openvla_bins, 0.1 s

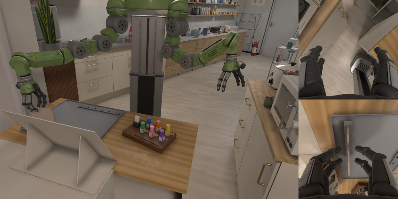R -609 42 1104, 13 92 38, 30 -40 86, 34, tips 18 -25 147, 18 25 147, -18 25 147, -18 -25 147. L 466 -74 1158, 10 95 29, -91 20 -36, 126, tips 18 74 147, 18 -74 147, -18 -74 147, -18 74 147. Base. Camera 672, 4 -90 -43

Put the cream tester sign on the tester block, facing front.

128 130 129 128 128 128 39 128 129 128 128 127 128 128 127 128 128 129 128 128 128 128 128 128 128 255 128 128 128 128 128 128 128 128 128 128 128 128 128 128 128
